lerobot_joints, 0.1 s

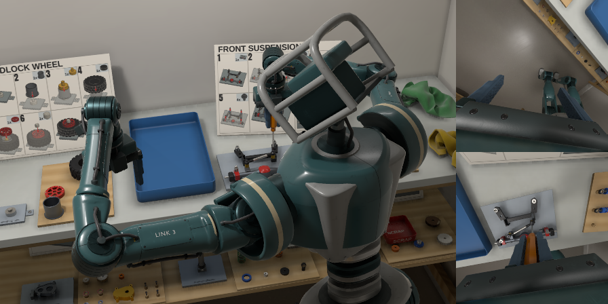R joints 84 46 -75 96 -93 101 -104, 487 -227 160, 0 0 -100, -46 -89 0, 20. L joints 128 77 -96 112 111 -115 39, 339 372 308, 0 0 -100, 0 -100 0, 110. Torso joints 404. Base. Camera -733 849 1213, 65 -49 -58, -61 -79 -3
{"right_j1.pos": 84.0, "right_j2.pos": 45.6, "right_j3.pos": -74.7, "right_j4.pos": 95.8, "right_j5.pos": -93.3, "right_j6.pos": 101.4, "right_j7.pos": -103.6, "right_grip.pos": 18, "left_j1.pos": 128.1, "left_j2.pos": 77.5, "left_j3.pos": -95.9, "left_j4.pos": 112.4, "left_j5.pos": 110.9, "left_j6.pos": -115.3, "left_j7.pos": 39.4, "left_grip.pos": 100, "t1.pos": 404.4, "forward.pos": 0.0, "left.pos": 0.0, "turn_left.pos": 0.0}

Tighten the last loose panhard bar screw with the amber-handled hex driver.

{"right_j1.pos": 84.2, "right_j2.pos": 45.5, "right_j3.pos": -74.8, "right_j4.pos": 95.8, "right_j5.pos": -93.1, "right_j6.pos": 101.3, "right_j7.pos": -132.0, "right_grip.pos": 14, "left_j1.pos": 128.1, "left_j2.pos": 77.5, "left_j3.pos": -95.9, "left_j4.pos": 112.4, "left_j5.pos": 110.9, "left_j6.pos": -115.3, "left_j7.pos": 39.4, "left_grip.pos": 100, "t1.pos": 404.4, "forward.pos": -0.1, "left.pos": -0.1, "turn_left.pos": 0.0}
